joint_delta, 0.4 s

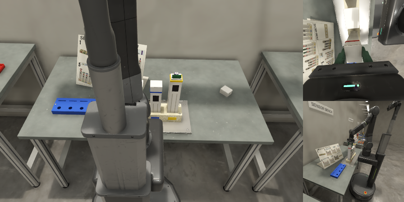R joints -31 9 121 -1 49 -59, 323 80 300, 2 0 -100, -100 0 -2, 46. Torso joints 499. Base. Camera -457 -77 926, 70 0 -72, 2 -100 2

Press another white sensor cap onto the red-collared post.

R531531446545591443490 B500500500
